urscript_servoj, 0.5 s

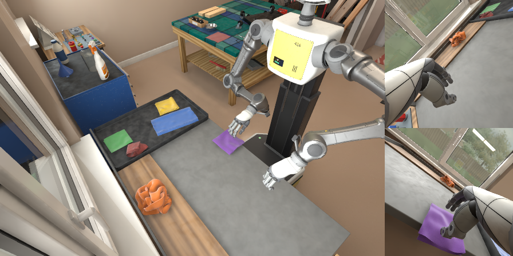R joints 15 20 -76 113 -41 -86 81, 449 -1 67, 40 0 -92, 92 1 40, 52, tips 13 17 134, 25 84 136, 6 86 135, -11 86 132. L joints 55 84 -78 116 52 -35 47, 616 375 201, 0 0 -100, -94 33 0, 30, tips 15 -28 135, 24 -74 136, 6 -74 135, -11 -74 132. Torso joints 797. Base. Camera 1142 609 1061, -37 -59 -72, -81 59 -7
servoj([0.2542, 0.3505, -1.3213, 1.9727, -0.7230, -1.4984, 1.4102]) # right
rq_move(126) # right
set_thumb([0.013, 0.017, 0.134]) # right
set_index([0.025, 0.084, 0.136]) # right
set_middle([0.006, 0.086, 0.135]) # right
set_ring([-0.011, 0.086, 0.132]) # right
servoj([0.9556, 1.4662, -1.3528, 2.0314, 0.9052, -0.6057, 0.8131]) # left
rq_move(182) # left
set_thumb([0.015, -0.028, 0.135]) # left
set_index([0.024, -0.074, 0.136]) # left
set_middle([0.006, -0.074, 0.135]) # left
set_ring([-0.011, -0.074, 0.132]) # left
set_torso([0.797])
set_base([0.000, 0.000, 0.0000])

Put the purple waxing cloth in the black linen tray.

servoj([0.1812, 0.4111, -1.4602, 1.7950, -1.1732, -1.4502, 1.7160]) # right
rq_move(123) # right
set_thumb([0.013, 0.015, 0.134]) # right
set_index([0.025, 0.086, 0.135]) # right
set_middle([0.006, 0.085, 0.136]) # right
servoj([0.9560, 1.4654, -1.3531, 2.0301, 0.9058, -0.6057, 0.8123]) # left
set_ring([-0.011, -0.073, 0.131]) # left
set_base([0.000, 0.000, -0.0001])
